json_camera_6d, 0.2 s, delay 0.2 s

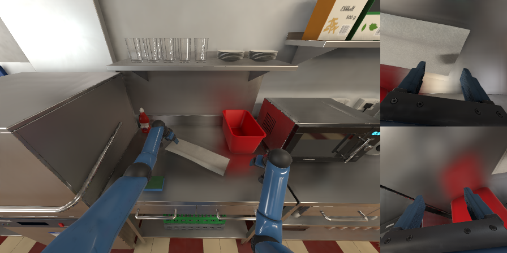R 379 217 688, 16 42 89, -91 -29 30, 79. L -130 102 935, 25 47 84, -88 -26 41, 71. Camera 663, 0 -82 -58
{"right": {"position": [0.379, 0.217, 0.688], "rotation": [-0.384, 0.860, -0.336, -0.909, -0.289, 0.301], "gripper": 0.079}, "left": {"position": [-0.130, 0.102, 0.935], "rotation": [-0.408, 0.844, -0.348, -0.877, -0.256, 0.406], "gripper": 0.071}}

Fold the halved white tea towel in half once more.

{"right": {"position": [0.379, 0.217, 0.688], "rotation": [-0.384, 0.860, -0.336, -0.909, -0.289, 0.301], "gripper": 0.079}, "left": {"position": [-0.128, 0.122, 0.950], "rotation": [-0.396, 0.852, -0.342, -0.880, -0.246, 0.406], "gripper": 0.071}}
